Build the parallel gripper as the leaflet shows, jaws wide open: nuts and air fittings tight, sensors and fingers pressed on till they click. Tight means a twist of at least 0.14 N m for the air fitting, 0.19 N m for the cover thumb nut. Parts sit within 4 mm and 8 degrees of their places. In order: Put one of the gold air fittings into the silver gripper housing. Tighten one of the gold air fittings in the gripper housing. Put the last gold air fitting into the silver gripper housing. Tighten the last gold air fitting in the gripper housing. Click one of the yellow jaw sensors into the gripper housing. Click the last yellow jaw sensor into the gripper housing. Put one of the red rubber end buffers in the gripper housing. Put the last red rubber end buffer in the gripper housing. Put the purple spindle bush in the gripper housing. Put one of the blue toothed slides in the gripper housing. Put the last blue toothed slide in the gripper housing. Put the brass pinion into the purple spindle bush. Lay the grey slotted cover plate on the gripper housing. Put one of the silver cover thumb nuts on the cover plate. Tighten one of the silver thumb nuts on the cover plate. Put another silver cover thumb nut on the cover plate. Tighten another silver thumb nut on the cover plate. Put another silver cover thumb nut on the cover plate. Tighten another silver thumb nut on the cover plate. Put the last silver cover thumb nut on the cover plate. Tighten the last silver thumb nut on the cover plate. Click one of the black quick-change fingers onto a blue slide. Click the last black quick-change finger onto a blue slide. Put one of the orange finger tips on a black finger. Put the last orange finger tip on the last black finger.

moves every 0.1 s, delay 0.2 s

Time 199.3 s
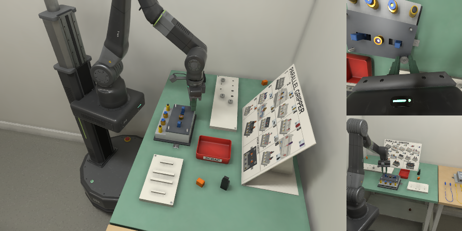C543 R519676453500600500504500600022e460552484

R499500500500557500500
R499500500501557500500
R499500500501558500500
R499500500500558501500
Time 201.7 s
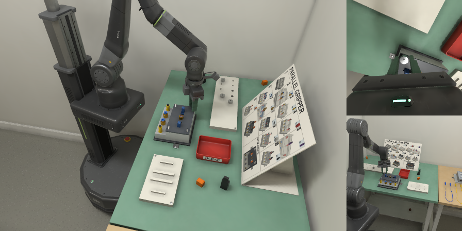C543 R519676453500600500534500406028e461552484

R499499500500442499500
R499499500500442499500
R499500500500443500500
R499500500500443500500
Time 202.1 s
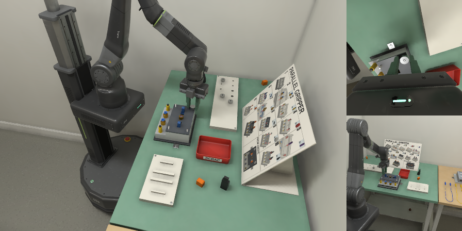C543 R519676453500600501593500464028e461552484

R500499500500442500500
R500499500500442500500
R499499500500443499500
R499499500500443499500
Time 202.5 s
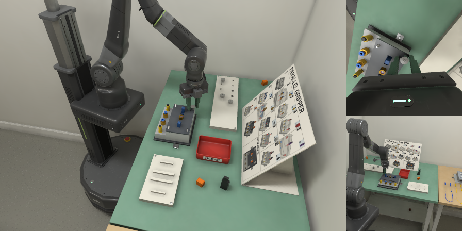C543 R519676453500600501588500548028e461552484

R499499500500443500500
R499500501500442500500
R499500500500442500500
R499499500500443499500
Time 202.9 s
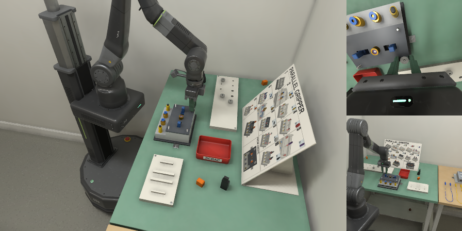C543 R519676453500600501521499598028e461552484

R500499500500443499500
R499500500500443500500
R499500500500442500500
R499500500500442499500
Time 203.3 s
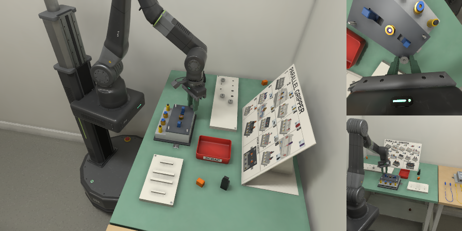C543 R519676453500600501439499579028e461552484

R499499500500443499500
R499499500500445500500
R499499500500453500500
R499499501500465499471
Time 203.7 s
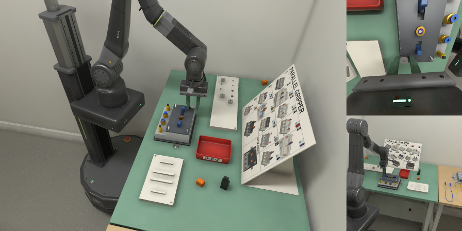C543 R519676453500600501400500505028e461552484

R499499501500481499500
hold
R499500500500499500500
hold
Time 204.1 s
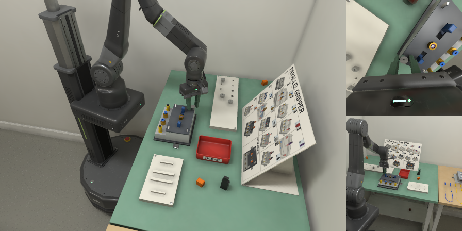C543 R519676453500600501411500454028e460552484

hold
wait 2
R499500500500513500500
R499500500500528500500
R499500500500541501500
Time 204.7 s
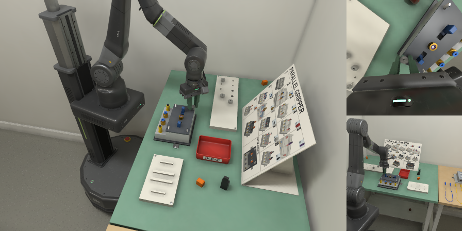C543 R519676453500600501412500453022e460552484

R499500499500550501500
R499500499500554501500
R498500499500555501500
R498500500500556501500
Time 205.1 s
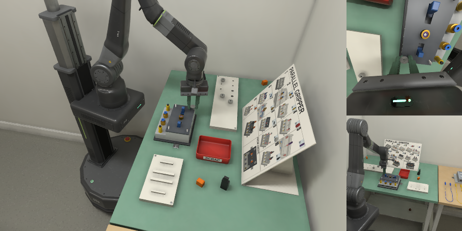C543 R519676454500600501400500508022e461552484

R498499500500556501500
R498500500500556501500
R498500500500556501500
R498500500500555501500
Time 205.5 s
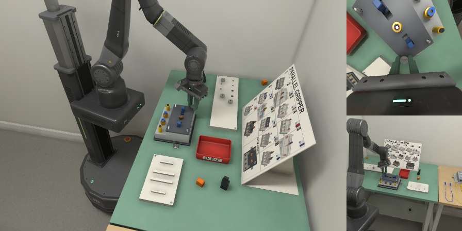C543 R519676453500600500439500580022e460552484

R498500500500555501500
R498499500500556500500
R498499500500556500500
R498500500501556500500
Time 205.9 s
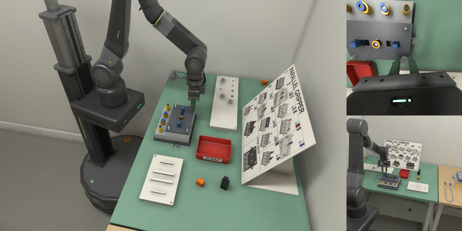C543 R519676453500600500518500598022e461552484

R498500501501556500500
R498500501500555500500
R499499501500555501500
R499499501501556501500
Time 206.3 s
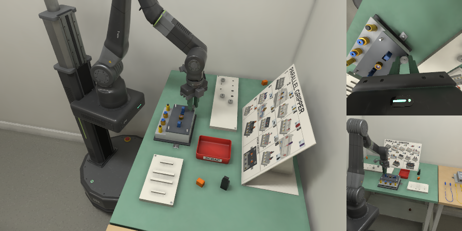C543 R519676453500600500586500552022e461552484

R499499501501556500500
R499500501500556500500
R499500501500554500500
R499499500500479500500
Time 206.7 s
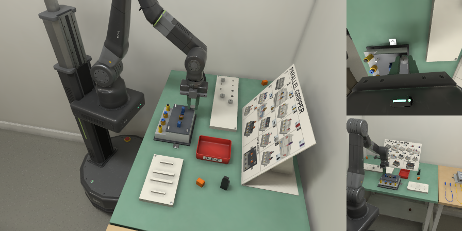C543 R519676453500600500596500472022e461552484

hold
hold
hold
hold
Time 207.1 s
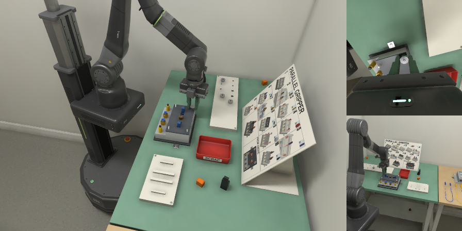C543 R519676453500600500594500466022e461552484

R499499501500511500500
R499499501500523500500
R499499500500525500500
R499499499500521500515
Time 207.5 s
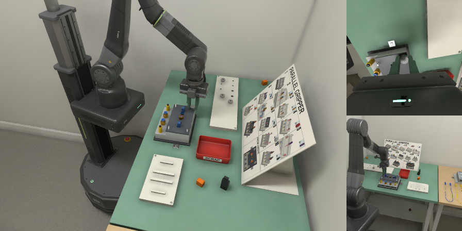C543 R519676453500600500593500464022e461552484

R499499499500513500508
hold
hold
hold
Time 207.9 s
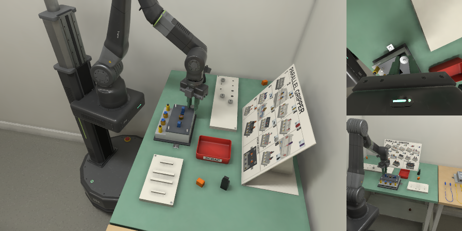C543 R519676453500600500580500440026e461552484

R499500501
hold
hold
hold
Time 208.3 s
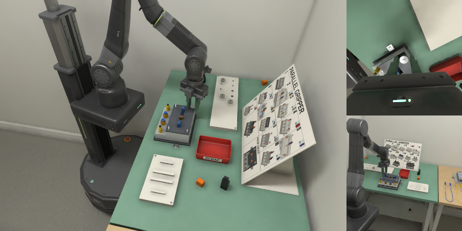C543 R519676453500600500579500439031e461552484

R499489500
R501479501500498500511
R510482510500488499500
R521492520500477500500
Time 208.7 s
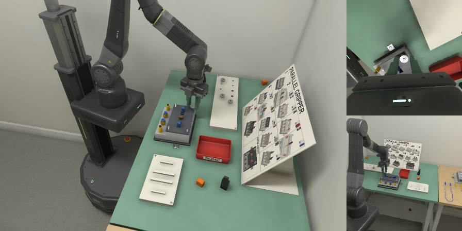C543 R519673453500600500579500439031e460552485

R526499523500471500500
R525502523500468500500
R524504521500467500500
R523505520500467500500
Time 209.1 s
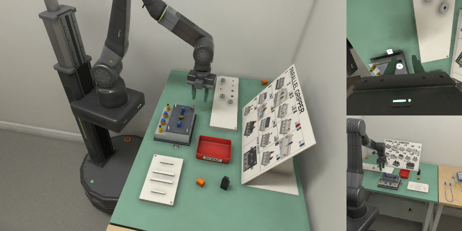C543 R528670461500600500595500470042e461552487

R522505520500467499500
R520505520500467499500
R520505519500467500500
R521505518500467500500
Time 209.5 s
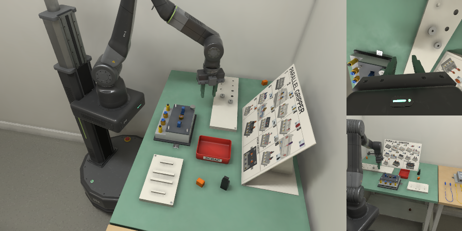C543 R538672470500600500598500520042e468555491

R522504519501467499500
R522505520501467500500
R523506521500467500500
R523508522500469499500
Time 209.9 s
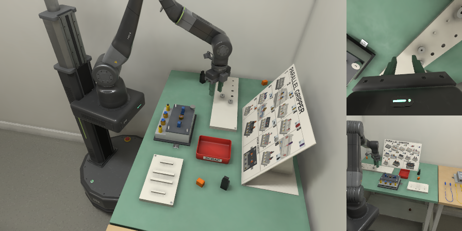C543 R548675479500600500576500565042e475559494

R518511517500477499500
R512513511500485500500
R506510505500492500500
R501506502
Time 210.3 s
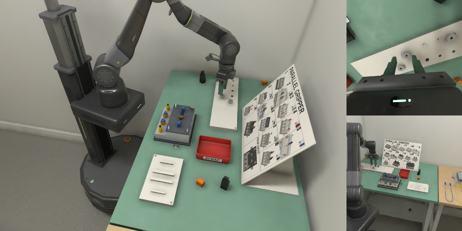C543 R557679487500600500545500589042e483564498

hold
hold
hold
R498507499
R498513499
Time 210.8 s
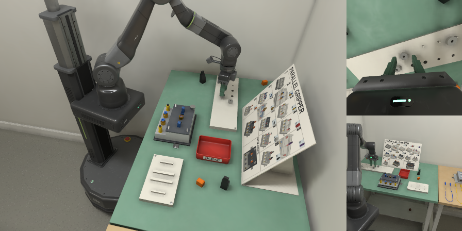C543 R558682488500600500541500591042e486566499

R498513500500501500500
R498509500
R498505500
hold
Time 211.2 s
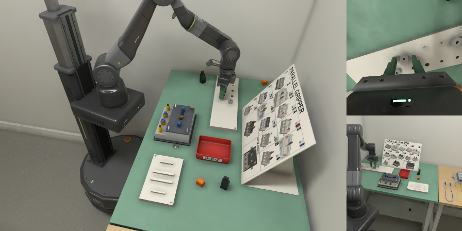C543 R558686488500600500541500591042e488568499

hold
R499499499500500499460
R499499499500500499460
R499499500500500500460
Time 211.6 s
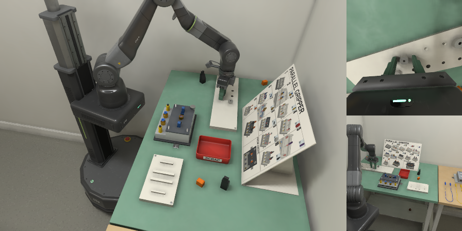C543 R558688488500600500542500591042e488568499

hold
R499499500
hold
R499499499500500500464
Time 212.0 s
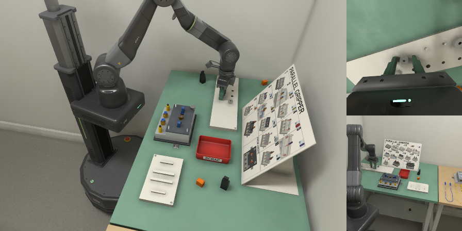C543 R558688488500600500542500591042e488568499

hold
hold
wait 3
R498490500
R495481499501498500500
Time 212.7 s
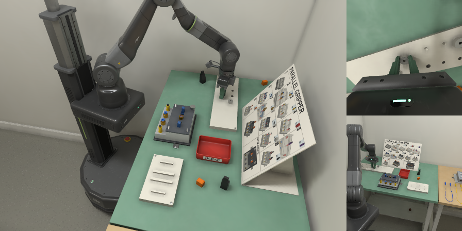C543 R558688488500600500542500591022e488568499

R484478492500490500500
R471481484500480500500
R464483480500473500500
R461486479500470500500
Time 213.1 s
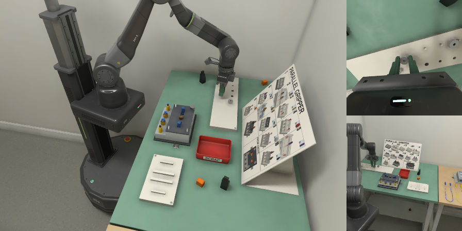C543 R555682486500600500536500593022e484565498

R462489480500469500500
R464489481500469500500
R466489482499469500500
R467490483499468500500
